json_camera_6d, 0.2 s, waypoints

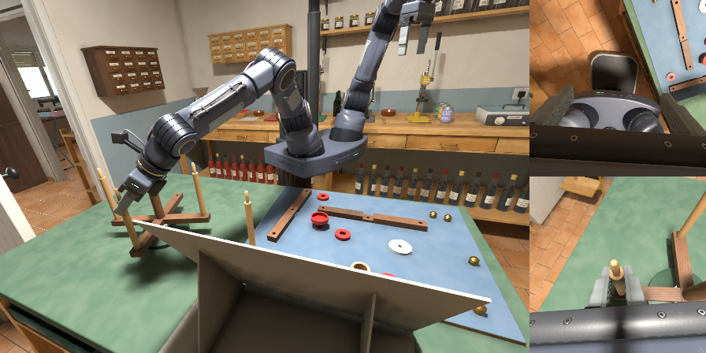R -333 71 569, -65 71 27, -7 -41 91, 15. L 453 -388 745, 7 91 42, -79 31 -53, 110. Base. Camera 459, -7 -91 -42
{"right": {"position": [-0.333, 0.071, 0.569], "rotation": [-0.754, -0.576, -0.316, -0.067, -0.411, 0.909], "gripper": 0.015}, "left": {"position": [0.453, -0.388, 0.745], "rotation": [0.608, 0.292, -0.738, -0.791, 0.307, -0.530], "gripper": 0.110}, "base": [0.000, 0.000, 0.000]}

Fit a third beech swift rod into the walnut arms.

{"right": {"position": [-0.333, 0.071, 0.568], "rotation": [-0.759, -0.571, -0.313, -0.067, -0.409, 0.910], "gripper": 0.032}, "left": {"position": [0.453, -0.387, 0.745], "rotation": [0.608, 0.291, -0.739, -0.791, 0.305, -0.530], "gripper": 0.110}, "base": [0.000, 0.000, 0.000]}
